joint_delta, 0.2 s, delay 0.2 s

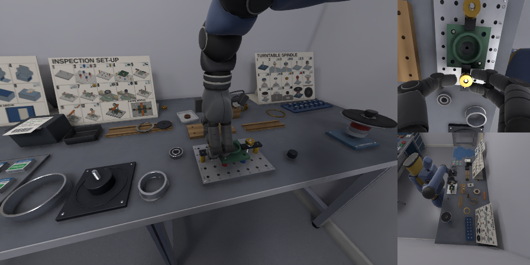R joints 139 32 -94 136 -73 43 9, 440 -63 60, 0 0 -100, -99 -17 0, 26, tips 0 -25 159, 15 23 160, -15 23 160. Torso joints 285. Base. Head -3 34. Camera 142 -8 319, 83 -4 -56, -5 -100 0

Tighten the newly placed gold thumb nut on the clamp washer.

R510497492499507505053501t500500500i500500500m500500500 T499 B500500500
